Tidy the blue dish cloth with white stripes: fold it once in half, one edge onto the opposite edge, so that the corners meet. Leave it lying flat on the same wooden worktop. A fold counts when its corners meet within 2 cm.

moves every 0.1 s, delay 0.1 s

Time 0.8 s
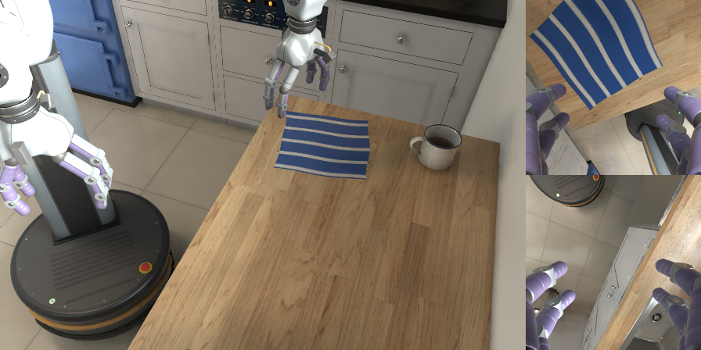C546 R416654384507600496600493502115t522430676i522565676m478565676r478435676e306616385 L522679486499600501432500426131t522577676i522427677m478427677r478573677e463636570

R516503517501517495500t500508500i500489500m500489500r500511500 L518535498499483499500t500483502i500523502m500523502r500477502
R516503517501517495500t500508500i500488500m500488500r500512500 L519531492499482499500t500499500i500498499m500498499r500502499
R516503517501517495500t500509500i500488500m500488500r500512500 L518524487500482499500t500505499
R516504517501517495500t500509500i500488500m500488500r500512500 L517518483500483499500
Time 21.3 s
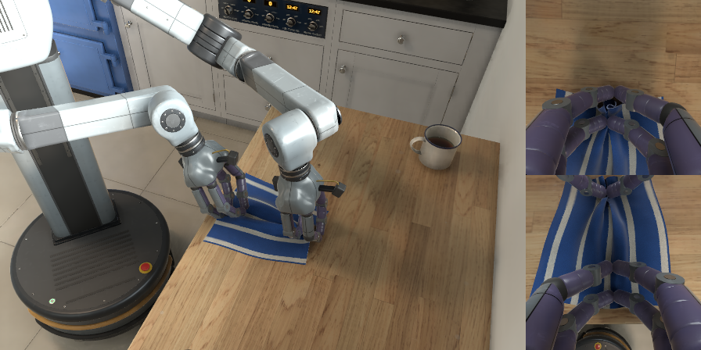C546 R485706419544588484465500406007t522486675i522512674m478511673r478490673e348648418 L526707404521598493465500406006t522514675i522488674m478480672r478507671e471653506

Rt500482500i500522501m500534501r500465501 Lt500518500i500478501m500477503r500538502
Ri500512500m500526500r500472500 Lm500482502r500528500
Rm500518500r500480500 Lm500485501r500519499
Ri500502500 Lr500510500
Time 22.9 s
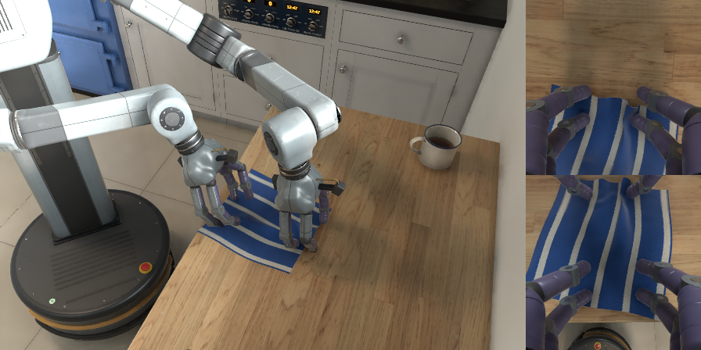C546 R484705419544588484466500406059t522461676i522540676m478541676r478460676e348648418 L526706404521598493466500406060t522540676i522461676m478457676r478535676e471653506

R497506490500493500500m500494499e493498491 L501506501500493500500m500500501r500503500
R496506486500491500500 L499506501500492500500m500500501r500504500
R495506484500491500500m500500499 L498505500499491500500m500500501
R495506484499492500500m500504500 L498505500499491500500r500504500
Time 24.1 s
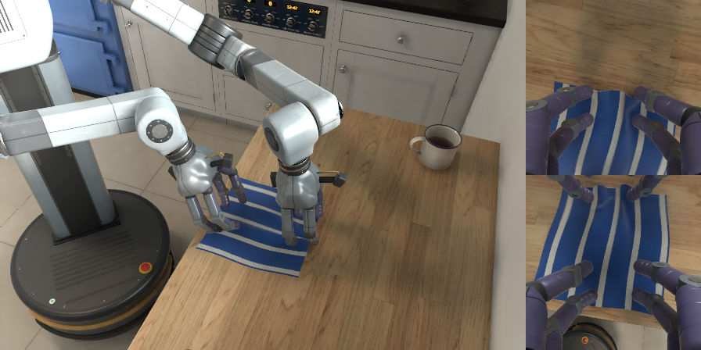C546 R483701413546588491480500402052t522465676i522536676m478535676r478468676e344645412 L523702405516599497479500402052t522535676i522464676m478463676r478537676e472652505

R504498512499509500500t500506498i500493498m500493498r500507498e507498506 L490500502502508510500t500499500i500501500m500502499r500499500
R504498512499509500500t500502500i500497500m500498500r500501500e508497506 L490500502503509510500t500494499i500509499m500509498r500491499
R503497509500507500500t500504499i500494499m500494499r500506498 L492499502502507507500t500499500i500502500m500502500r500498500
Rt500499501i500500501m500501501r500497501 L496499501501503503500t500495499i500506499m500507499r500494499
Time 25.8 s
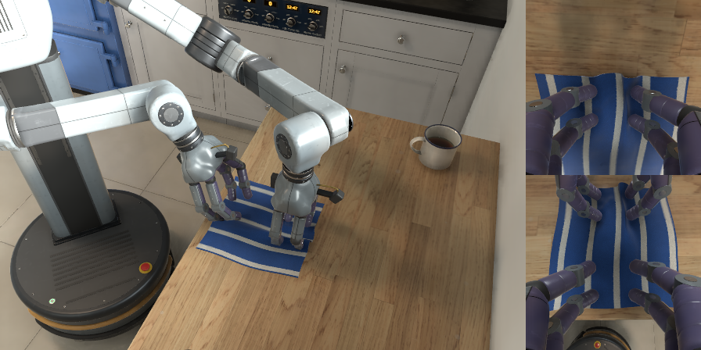C546 R484702419544588484466500406044t522468676i522531676m478531676r478469676e348646416 L518708405500600500466500406043t522531676i522469676m478469676r478531676e471652500

hold
Lt500495500
Lt500495500i500505500m500504500r500496500
Lt500495500i500504500m500504500r500496500
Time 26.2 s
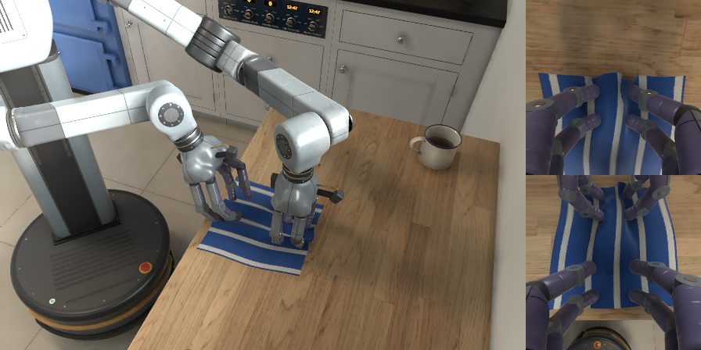C546 R484702418544588484466500406044t522468676i522531676m478531676r478469676e348646416 L518708405500600500466500406034t522527676i522473676m478473676r478527675e471652500

Lt500495500i500504500
Lt500495500i500504500m500504500r500496500
Lt500495500i500504500
Lt500495500i500504501m500503501r500497501
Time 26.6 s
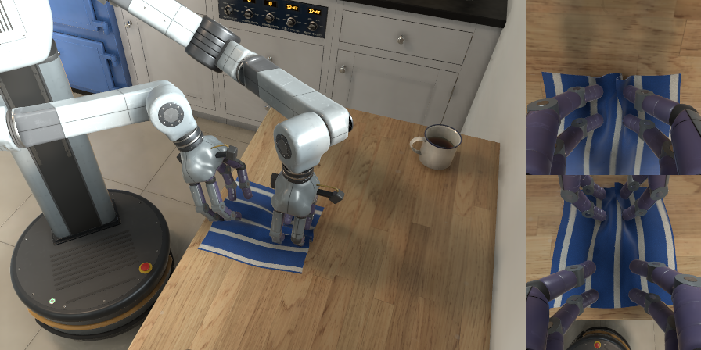C546 R484702418544588484466500406044t522468676i522531676m478531676r478469676e348646416 L518708405500600500466500406024t522521676i522477675m478477675r478523675e471652500

Lt500496500i500504501m500503501r500497501
Lt500496501i500504501m500503501r500496501
Lt500495500i500505500m500504500r500496500
Lt500495500i500505500m500505500r500495500
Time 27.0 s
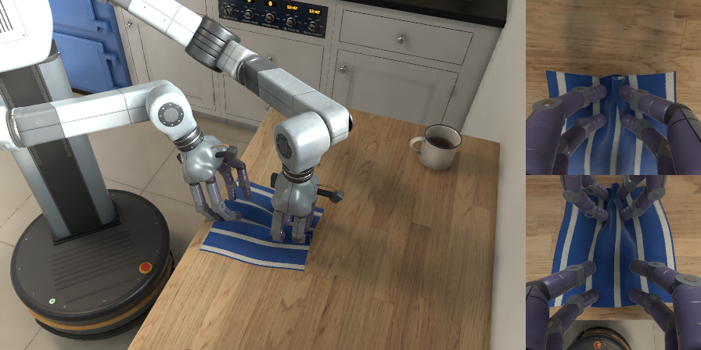C546 R484702419544588484466500406044t522468676i522531676m478531676r478469676e348646416 L518708405500600500466500406014t522515676i522482676m478481676r478520676e471652501

Lt500494500i500505500m500505500r500495500
Lt500495500i500505500m500504500r500496500
Lt500495500i500505500m500504500r500496500
Lt500495500i500505500m500504500r500496500
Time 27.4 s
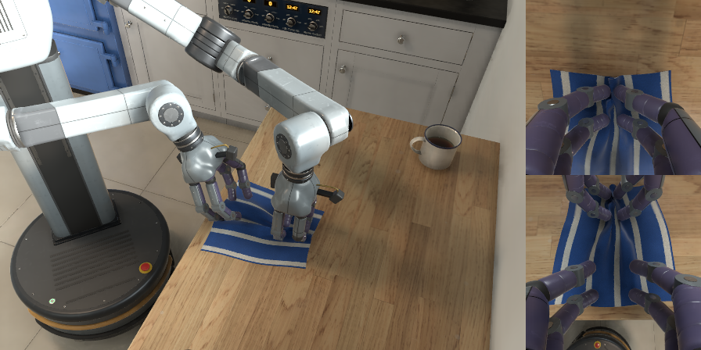C546 R484702418544588484466500406044t522468676i522531676m478531676r478469676e348646416 L518708405501600500466500406001t522508676i522487676m478486676r478514676e471652501

Lt500494500i500505500m500504500r500496500
Lt500499499i500501499m500505500r500495500
L500506501t500500499i500501499m500505500r500495500
Lm500505500r500495500
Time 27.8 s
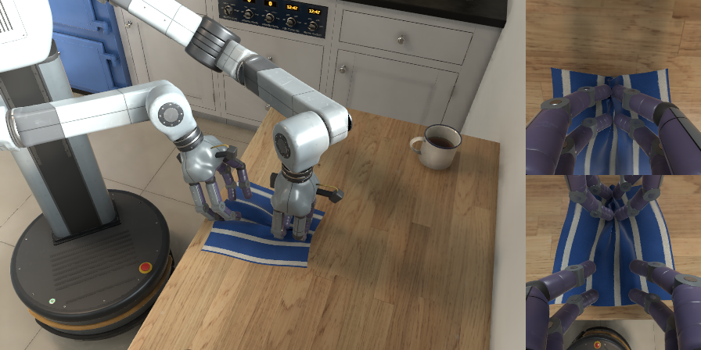C546 R484702418544588484466500406044t522468676i522531676m478531676r478469676e348646416 L518707405501600499466500406000t522507677i522488677m478490676r478510676e471652501

Lm500502500r500494500
Lt500494498i500508497m500507497r500492497
Lt500484492i500521490m500521489r500479489
Lt500476487i500533482m500533481r500468480
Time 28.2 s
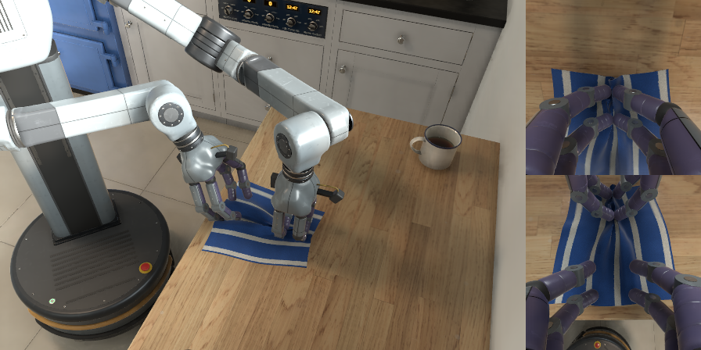C546 R484702418544588484466500406044t522468676i522531676m478531676r478469676e348646416 L518708405500600500466500406000t522507676i522488676m478491677r478508677e471652500

Lt500474485i500536479m500536478r500465478
hold
Lm500534479
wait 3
Lt500476486i500535480r500467479
Lt500488492i500522488m500520488r500480488
Lt500512499i500495498m500492498r500508498
Lt500525500i500476500m500473500r500527500
Lt500527501i500471501m500468501r500532501
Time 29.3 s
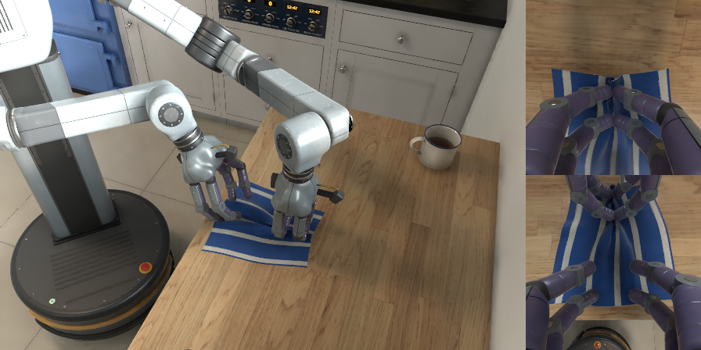C546 R484702418544588484466500406044t522468676i522531676m478531676r478469676e348646416 L518708405500600500466500406000t522508675i522489674m478492675r478508675e471652500

Lt500531502i500471502m500467502r500531502
Lt500523500i500479501m500476500r500522500
Lt500516499i500486500m500483500r500515500
R500500500 L500503500t500505499i500495500m500493500r500505500
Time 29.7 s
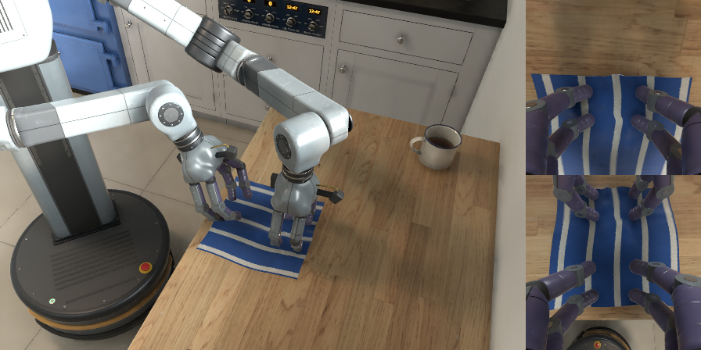C546 R484702418544588484466500406044t522468676i522531676m478531676r478469676e348646416 L518708405500600500466500406062t522542676i522461675m478461675r478538675e471652501

R497496501 L500495500t500487499i500514499m500515499r500485499
R492491502 L498486501t500477498i500526496m500529496r500474496
R484490505 L490483504t500499501i500501501m500501501r500499501
R478491508 L481487507t500500502i500500502m500499502r500502502
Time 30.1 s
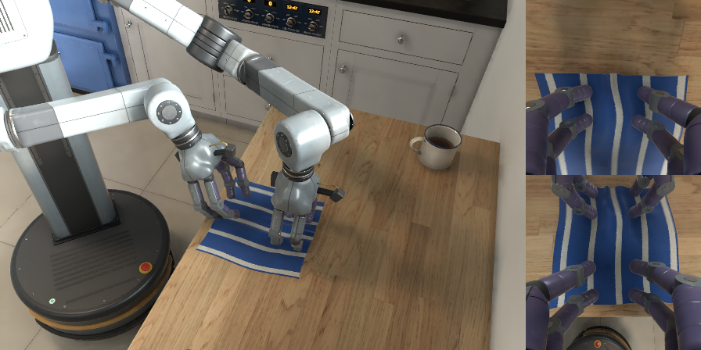C546 R483700419544588484466500406044t522468676i522531676m478531676r478469676e346646415 L517705406500600500466500406049t522536674i522468674m478467674r478531674e471651501

R475493509 L473492510t500499501i500500502m500500502r500500502
R476496509e481504488 L469497512t500485497i500518496m500519496r500483496
R480499507 L471502511t500496500i500500501m500501500r500501500
R486500505 L477504509i500495501m500495501r500506501e497508512
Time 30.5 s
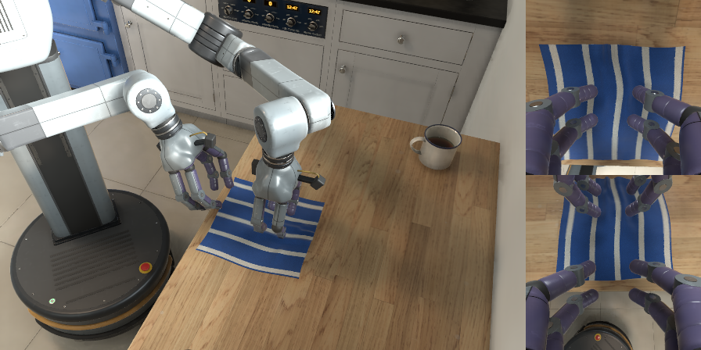C546 R473697423544588484466500406044t522468676i522531676m478531676r478469676e338648410 L507702410501600500466500406039t522531675i522473675m478472675r478527675e472653509

R492501503 L486503505
L495501501
Li500498500
hold
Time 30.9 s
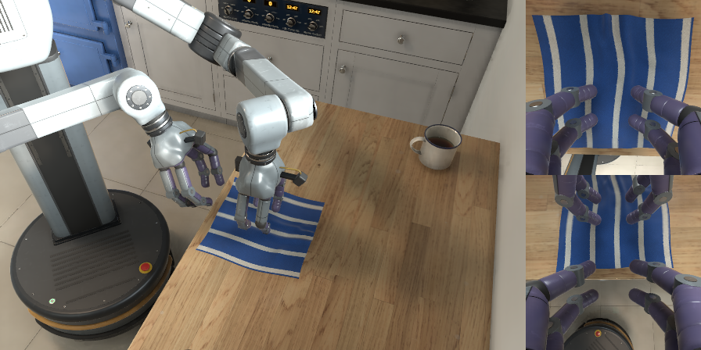C546 R469697424544588484466500406044t522468676i522531676m478531676r478469676e335650408 L500703412501600500466500406044t522532676i522468676m478468676r478532676e471655513

L499501500i500501500
L496506501t500496499i500506499m500505499r500495499
R500500500 L493512501t500499500i500502500m500502500r500498500
L494513500t500496499i500505499m500506499r500494499
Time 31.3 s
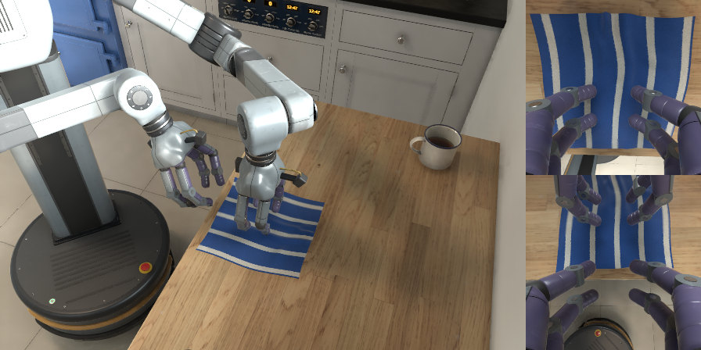C546 R469697424544588484466500406044t522468676i522531676m478531676r478469676e335649408 L499704412500600500466500406043t522532676i522469676m478468676r478532676e470656513

L498511500t500501501i500498501m500499501r500501501
L500507500
L500504500
Lt500492500i500508500m500507500r500493500
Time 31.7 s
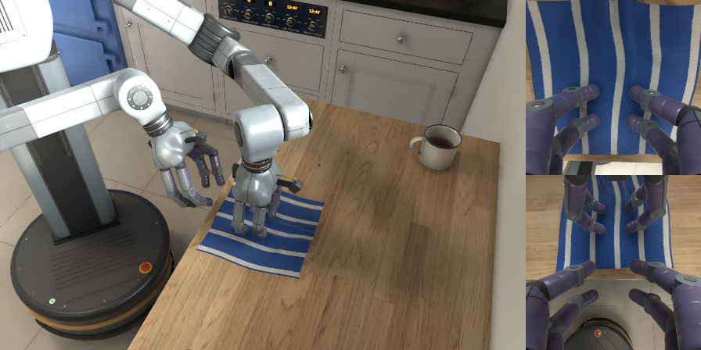C546 R469697424544588484466500406044t522468676i522531676m478531676r478469676e336649408 L498708412500600500466500406039t522530676i522471676m478471675r478529675e470657513

Lt500488500i500511500m500511500r500489500
Lt500487500i500512500m500511500r500489500
Lt500496499i500506499m500505499r500495499
Lt500487495i500519493m500519493r500481493
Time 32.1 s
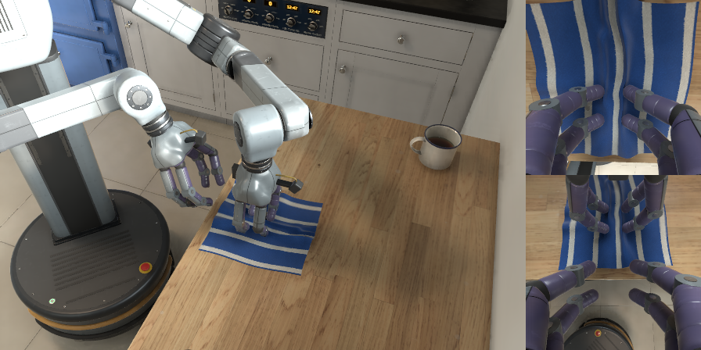C546 R469697424544588484466500406044t522468676i522531676m478531676r478469676e336649408 L498708412500600500466500406020t522520676i522480676m478480675r478520675e470657513

Lt500478490i500530485m500530486r500470486
Lt500478490i500531485m500531485r500469485
Lt500485493i500521489m500522489r500478489
Lt500488495i500517492m500518492r500482492
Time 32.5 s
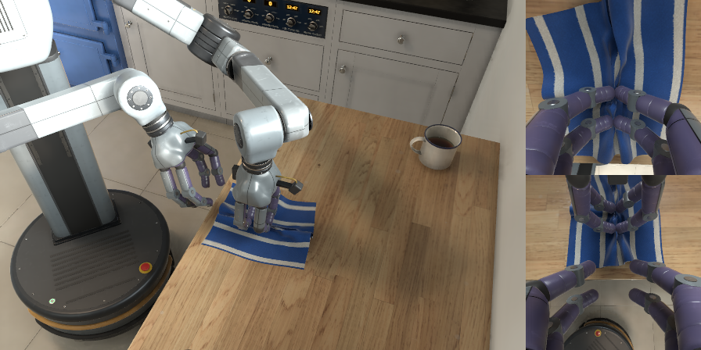C546 R469697424544588484466500406044t522468676i522531676m478531676r478469676e336649408 L498709412500600500466500406000t522510672i522493671m478491671r478509672e470657514

Lt500490496i500514494m500515494r500485494
Lt500492497i500511495m500512495r500487495
Lt500494498i500509497m500510497r500489496
Lt500496499i500506498m500507498r500492497
Lt500497500i500503500m500504499r500495499
hold
Lt500501500i500499500m500501500r500499500
L500501501t500506502i500493502m500494502r500505502
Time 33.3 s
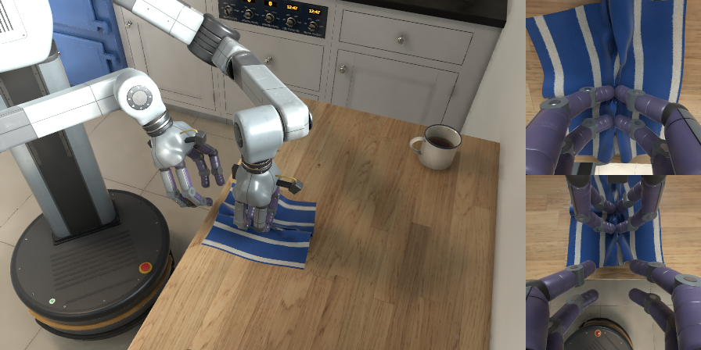C546 R469697424544588484466500406044t522468676i522531676m478531676r478469676e336649408 L498708412501600500466500406000t522510674i522492673m478491673r478510674e470657514

Lt500518502i500481503m500482503r500518502
Lt500528502i500473503m500471503r500529502
Lt500533501i500473502m500467501r500534501
Lt500526499i500477500m500471499r500529499
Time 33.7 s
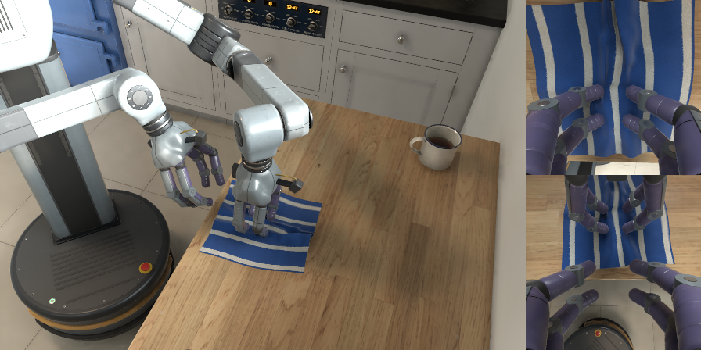C546 R469697424544588484466500406044t522468676i522531676m478531676r478469676e336649408 L498708412500600500466500406038t522531676i522473676m478473676r478528676e470657514

Lt500508499i500482499m500478499
Lt500497500i500487499m500486499r500509499
Lt500492500i500511499m500512500r500488500
Lt500483497i500531494m500532495r500470496
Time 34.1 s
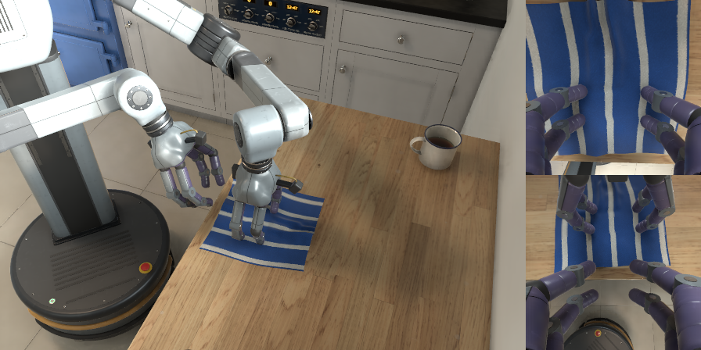C546 R469697424544588484466500406044t522468676i522531676m478531676r478469676e336649408 L498708412501600500466500406070t522544675i522455675m478451674r478549674e470657514

Lt500476494i500544488m500545489r500458490
Lt500478494i500535489m500536490r500465490
Lt500488498i500516497m500516497r500484497
Lt500497502i500501504m500500504r500500503
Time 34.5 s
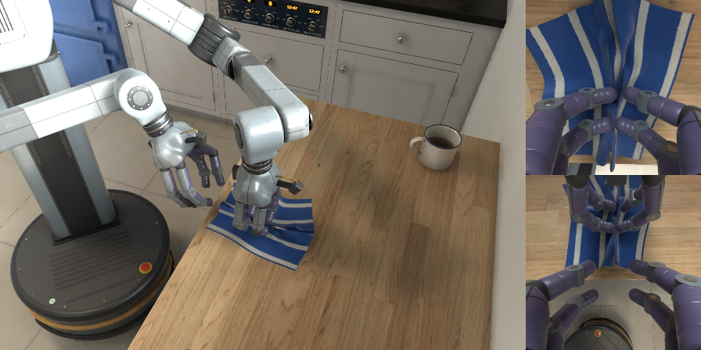C546 R469697424544588484466500406044t522468676i522531676m478531676r478469676e336649408 L498709412500600500466500406002t522519670i522497665m478491667r478511667e470657514

Lt500502504i500493507m500497505r500503505
L499499500t500503503i500493506m500496504r500504504
Lt500502502m500496503r500504503
L500500500t500502502i500497503m500497502r500503502
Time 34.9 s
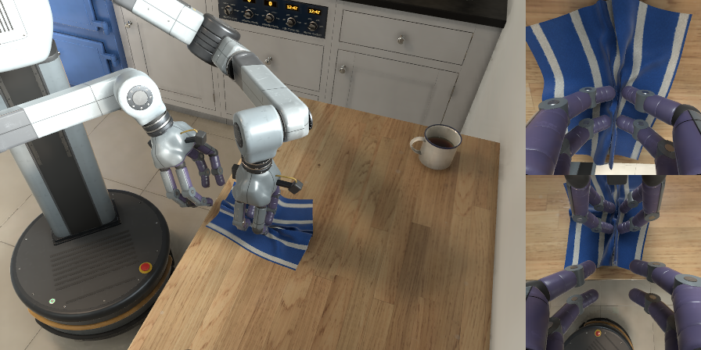C546 R469697424544588484466500406044t522468676i522531676m478531676r478469676e336649408 L498708412500600500466500406009t522520673i522492672m478488672r478514673e470657514

Li500497502m500497502r500503502
Lt500502502i500497502m500497502r500503502
hold
Li500499501
hold
L500499500t500502501i500498501m500498501r500502501
L500493500t500510501i500487502m500488502r500511502
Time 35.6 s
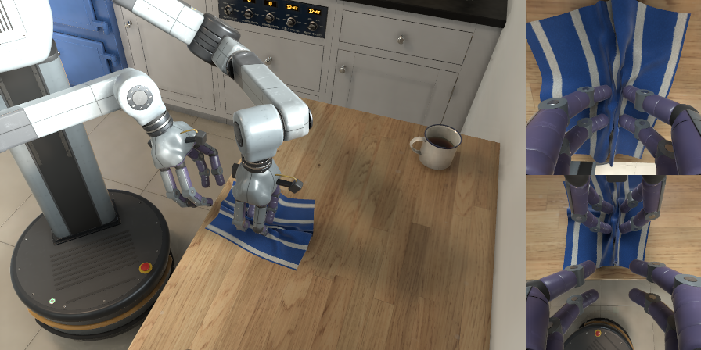C546 R469697424544588484466500406044t522468676i522531676m478531676r478469676e336649408 L498708412500600500466500406013t522521675i522488675m478484675r478517675e470657514

L498489500t500520501i500473502m500476502r500523502
L494489503t500523500i500468500m500472500r500527500
L491493506
L490498507
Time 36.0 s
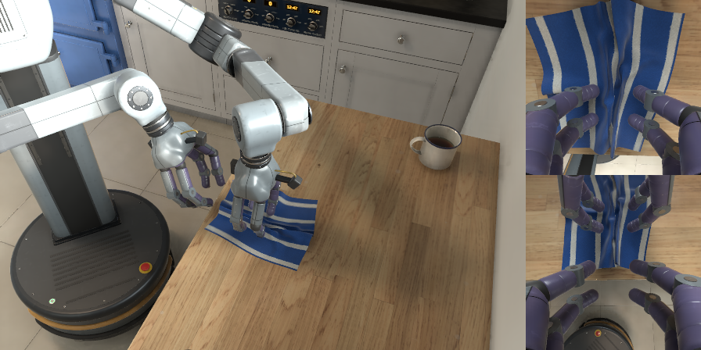C546 R469697424544588484466500406044t522468676i522531676m478531676r478469676e336649408 L497704413500600500466500406053t522539677i522466677m478465677r478536677e470656514

L491500505
hold
hold
hold
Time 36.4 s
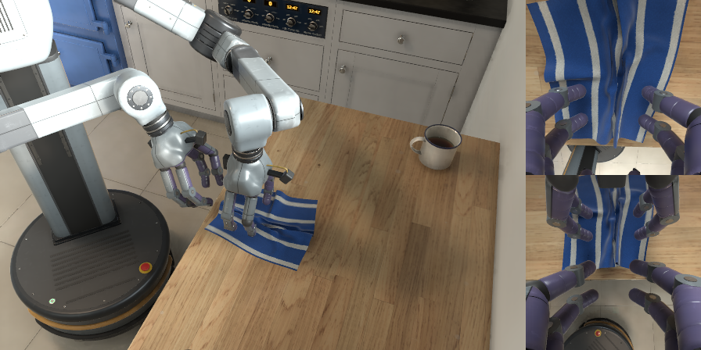C546 R469697424544588484466500406044t522468676i522531676m478531676r478469676e336649408 L494704415501600500466500406073t522547676i522454676m478454676r478546676e471656517

hold
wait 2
L500501500
hold
hold
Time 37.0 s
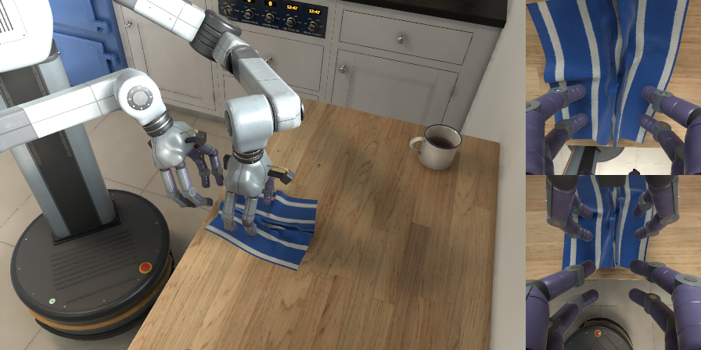C546 R469697424544588484466500406044t522468676i522531676m478531676r478469676e336649408 L494704415500600500466500406074t522547676i522454676m478454676r478547676e471656517

hold
L499505500e497505500
L499510500
L500510500
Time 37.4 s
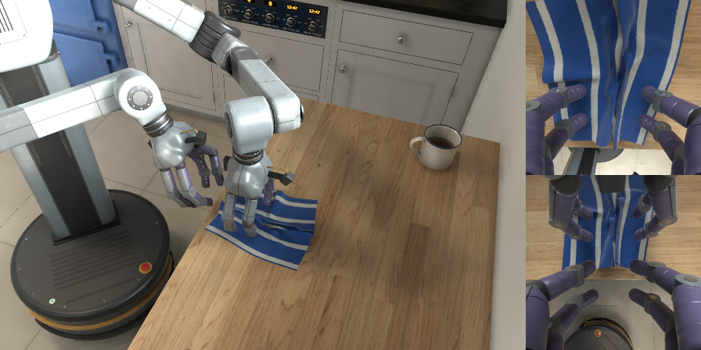C546 R469697424544588484466500406044t522468676i522531676m478531676r478469676e336650408 L494706415500600500466500406074t522547676i522454676m478454676r478547676e470657517

L501507500t500504500i500496500m500495500r500504500
Lt500512500i500487500m500487500r500512500
Lt500517500i500480500m500480500r500520500
Li500479500m500480500r500521500
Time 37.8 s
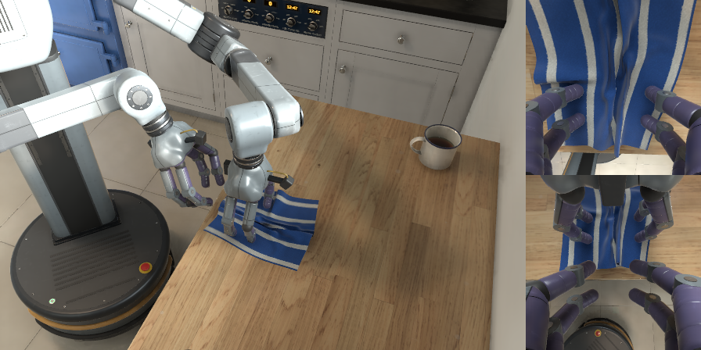C546 R469697424544588484466500406044t522468676i522531676m478531676r478469676e336649408 L494708415500600500466500406088t522554676i522447676m478447676r478552676e469657517

Li500484499m500484499r500517499
Li500490499r500510499
Lt500503500i500493499m500493499r500508499
Lt500511500i500487499m500487499r500514499
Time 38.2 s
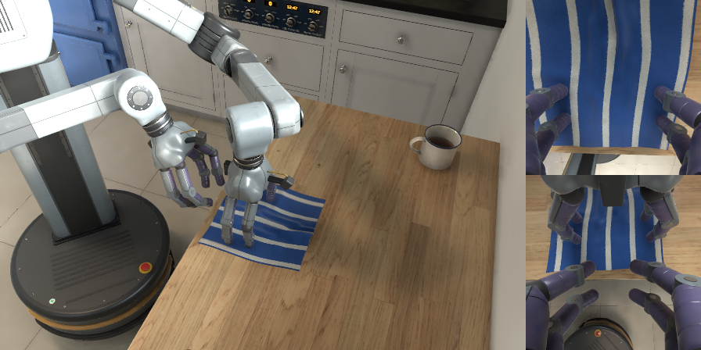C546 R469697424544588484466500406044t522468676i522531676m478531676r478469676e336650408 L494708415500600500466500406116t522564676i522428675m478428675r478572675e469658517

Lt500514500i500483498m500482498r500518498
Lt500517499i500492500m500491500r500507500
Lt500513498i500502501m500501501r500497501
Lt500509498m500507502r500493502
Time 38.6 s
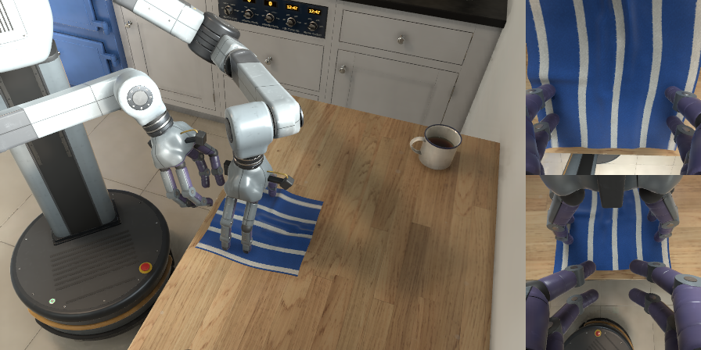C546 R469697424544588484466500406044t522468676i522531676m478531676r478469676e336650408 L494708415500600500466500406147t522581676i522414674m478414674r478586674e469658517

Li500505501r500495501
Lt500497501i500504501m500504501r500497501
Lt500494502i500502501m500503501r500497501
Lt500493502m500503501
